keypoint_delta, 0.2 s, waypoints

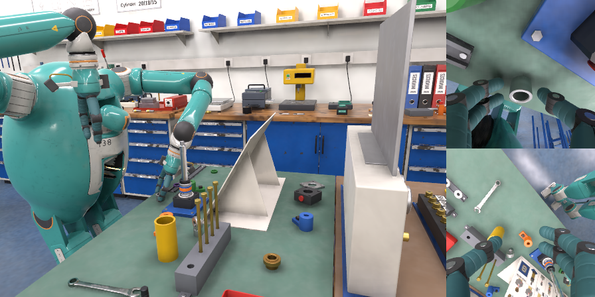R -302 149 713, 0 100 0, -52 0 85, 48, tips 0 -33 146, 12 33 147, -12 32 146. L -233 434 1016, -40 91 -7, 19 0 -98, 43, tips 0 31 145, 12 -30 146, -12 -30 146. Base. Camera 457, -1 26 96, 100 4 0

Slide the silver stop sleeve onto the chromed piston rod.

R500500500498500504502500496t500500500i500500500m500501500 L499500500500500508503500492t500496500i500505500m500505500 B500500500
